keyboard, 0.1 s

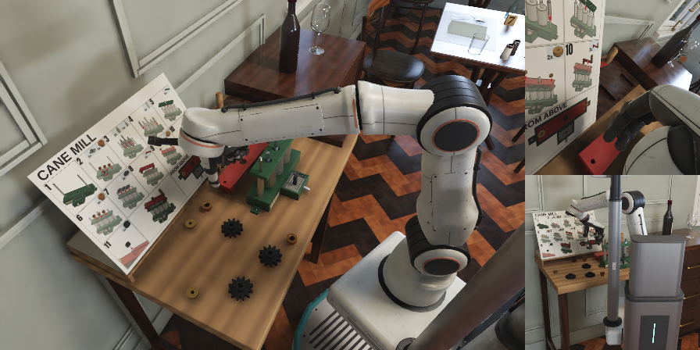R -112 668 650, -1 100 4, 14 -4 99, 61, tips 22 25 177, 34 108 178, 9 107 178, -14 57 94, -31 55 84. Camera 792, 0 73 69, 100 0 0

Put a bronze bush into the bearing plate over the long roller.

> a11 f15 s9 e6 x1
